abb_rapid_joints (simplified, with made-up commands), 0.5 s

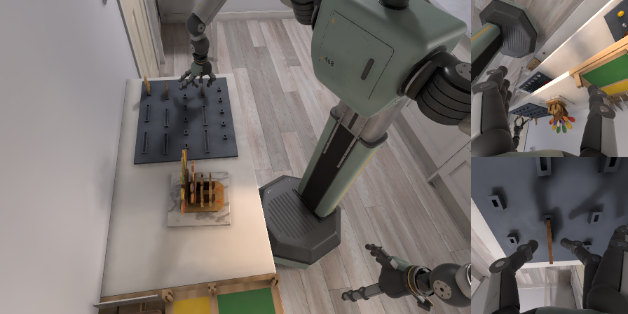R joints 59 94 -97 104 -56 -14 124, 277 -586 62, -6 -13 -99, 90 -43 0, 37, tips 0 -28 145, 23 101 131, 0 26 147, -23 102 129. L joints 92 102 -108 120 -63 13 -58, 333 410 184, 10 -41 -91, 97 24 0, 126, tips 0 76 145, 23 -74 147, 0 -74 147, -23 -74 147. Torso joints 837. Base. Camera 740 371 954, -34 -48 -81, -84 53 4
T_ROB_R: MoveAbsJ [58.7,93.9,-97.0,104.2,-56.5,-13.6,123.9], v10, fine, tool0;
T_ROB_R: g_MoveTo 36.5;
T_ROB_R: Set_thumb [0.0,-28.2,144.9];
T_ROB_R: Set_index [23.0,100.9,130.7];
T_ROB_R: Set_middle [0.0,26.0,146.8];
T_ROB_R: Set_ring [-23.0,102.5,129.2];
T_ROB_L: MoveAbsJ [91.8,102.0,-107.6,120.1,-63.2,13.4,-58.3], v10, fine, tool0;
T_ROB_L: g_MoveTo 126.1;
T_ROB_L: Set_thumb [0.0,75.7,144.9];
T_ROB_L: Set_index [23.0,-74.1,146.5];
T_ROB_L: Set_middle [0.0,-74.1,146.5];
T_ROB_L: Set_ring [-23.0,-74.1,146.5];
Set_torso [836.7];
Set_base [0.0,0.0,0.0];

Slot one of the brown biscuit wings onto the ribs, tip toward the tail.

T_ROB_R: MoveAbsJ [58.5,93.8,-97.1,104.1,-56.1,-13.7,123.8], v10, fine, tool0;
T_ROB_R: g_MoveTo 24.8;
T_ROB_R: Set_thumb [0.0,-19.2,144.9];
T_ROB_R: Set_index [23.0,102.7,129.1];
T_ROB_R: Set_middle [0.0,23.0,147.8];
T_ROB_R: Set_ring [-23.0,103.5,128.2];
Set_base [0.1,-0.2,0.0];
